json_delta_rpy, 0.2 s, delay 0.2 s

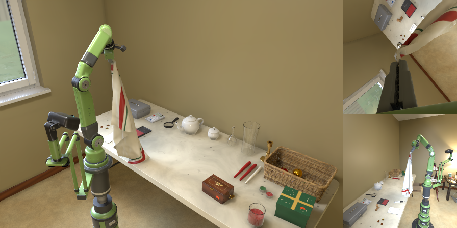R 85 250 695, -7 60 -80, 15 -78 -61, 2. Camera 363 -1301 1153, 3 89 -45, 100 -4 0

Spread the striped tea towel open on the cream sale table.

{"arm": {"position": {"x": -34.8, "y": -11.0, "z": 0.2}, "rotation": {"roll": 1.7, "pitch": 3.6, "yaw": 2.2}, "grip": 0.04}}
